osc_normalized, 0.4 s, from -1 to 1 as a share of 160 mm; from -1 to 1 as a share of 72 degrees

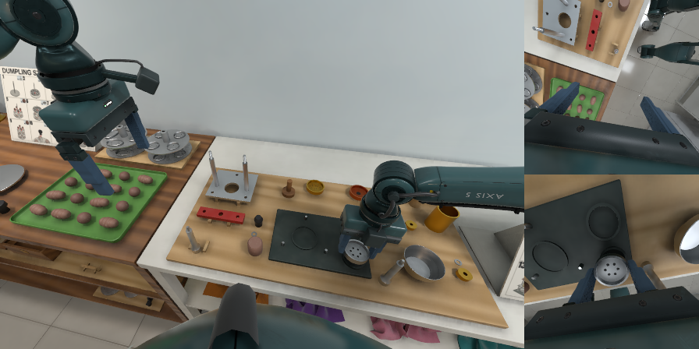R 343 -251 65, -7 4 -100, -29 -96 -1, 58. L 418 201 302, 1 0 -100, -99 17 -1, 110. Base. Camera 112 -8 539, 73 -7 -68, -9 -100 0

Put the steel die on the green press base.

[-0.006, -0.017, -0.004, 0.002, 0.002, 0.007, 0.13, 0.000, 0.000, 0.000, 0.000, 0.000, 0.000, -1.00, 0.000, 0.000, 0.000]
